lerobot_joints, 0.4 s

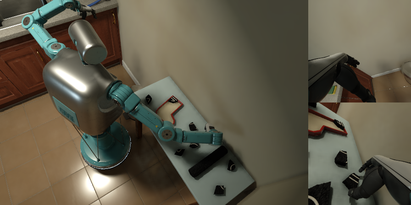R joints 10 61 37 44 79 -85 -81, 328 -699 839, 0 0 -100, 92 39 0, 40, tips 15 9 124, 15 85 126, 6 43 74. L joints 95 83 -55 124 83 -88 39, 431 368 1130, 0 0 -100, -100 0 0, 96, tips 15 12 123, 21 -106 124, 4 -106 125. Torso joints 283. Base. Camera -322 -654 2055, 45 26 -86, 58 -81 6
{"right_j1.pos": 10.4, "right_j2.pos": 60.5, "right_j3.pos": 36.5, "right_j4.pos": 43.7, "right_j5.pos": 79.0, "right_j6.pos": -84.7, "right_j7.pos": -80.6, "right_grip.pos": 41, "right_thumb_x.pos": 14.9, "right_thumb_y.pos": 9.3, "right_thumb_z.pos": 124.4, "right_index_x.pos": 15.2, "right_index_y.pos": 84.6, "right_index_z.pos": 125.6, "right_middle_x.pos": 6.2, "right_middle_y.pos": 43.3, "right_middle_z.pos": 74.1, "left_j1.pos": 94.7, "left_j2.pos": 83.1, "left_j3.pos": -54.8, "left_j4.pos": 123.7, "left_j5.pos": 83.3, "left_j6.pos": -88.2, "left_j7.pos": 39.3, "left_grip.pos": 100, "left_thumb_x.pos": 15.2, "left_thumb_y.pos": 12.0, "left_thumb_z.pos": 123.1, "left_index_x.pos": 21.2, "left_index_y.pos": -105.7, "left_index_z.pos": 124.2, "left_middle_x.pos": 4.1, "left_middle_y.pos": -106.2, "left_middle_z.pos": 125.3, "t1.pos": 283.1, "forward.pos": 0.0, "left.pos": 0.0, "turn_left.pos": 0.0}

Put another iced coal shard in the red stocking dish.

{"right_j1.pos": 11.3, "right_j2.pos": 59.6, "right_j3.pos": 35.6, "right_j4.pos": 42.3, "right_j5.pos": 78.6, "right_j6.pos": -83.5, "right_j7.pos": -82.1, "right_grip.pos": 32, "right_thumb_x.pos": 14.9, "right_thumb_y.pos": 14.5, "right_thumb_z.pos": 124.4, "right_index_x.pos": 15.3, "right_index_y.pos": 79.4, "right_index_z.pos": 125.6, "right_middle_x.pos": 6.3, "right_middle_y.pos": 43.6, "right_middle_z.pos": 73.6, "left_j1.pos": 94.7, "left_j2.pos": 83.1, "left_j3.pos": -54.8, "left_j4.pos": 123.7, "left_j5.pos": 83.3, "left_j6.pos": -88.2, "left_j7.pos": 39.3, "left_grip.pos": 100, "left_thumb_x.pos": 15.2, "left_thumb_y.pos": 12.0, "left_thumb_z.pos": 123.1, "left_index_x.pos": 21.2, "left_index_y.pos": -105.7, "left_index_z.pos": 124.2, "left_middle_x.pos": 4.1, "left_middle_y.pos": -106.2, "left_middle_z.pos": 125.3, "t1.pos": 283.1, "forward.pos": 0.0, "left.pos": 0.0, "turn_left.pos": 0.0}
